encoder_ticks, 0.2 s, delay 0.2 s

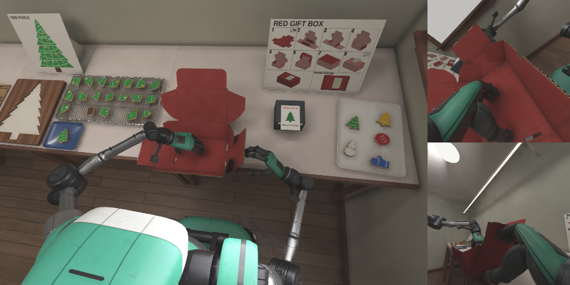R joints 1 24 12 90 128 -80 -60, 414 -203 882, 1 95 -30, 57 24 79, 76, tips 15 1 124, 21 93 125, 4 92 125, -12 93 121, -27 91 108. L joints 66 44 -75 98 91 -56 -43, 464 54 816, 1 -1 -100, -6 100 -1, 82, tips 15 2 124, 21 -94 126, 4 -95 125, -12 -95 122, -27 -94 107. Torso joints 237. Base. Camera 149 -210 1764, 36 16 -92, 13 -98 -12
2061,2316,2181,3071,3505,1135,1361,76,15,1,124,21,93,125,4,92,125,-12,93,121,-27,91,108,2802,2545,1200,3163,3088,1410,1562,82,15,2,124,21,-94,126,4,-95,125,-12,-95,122,-27,-94,107,237,0,0,2048

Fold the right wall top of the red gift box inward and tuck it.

2068,2316,2177,3065,3503,1136,1362,77,15,1,124,21,94,125,4,92,125,-12,93,122,-27,94,107,2798,2538,1193,3149,3084,1408,1555,67,13,-3,124,21,-95,126,4,-92,126,-12,-95,122,-27,-96,107,237,0,0,2048
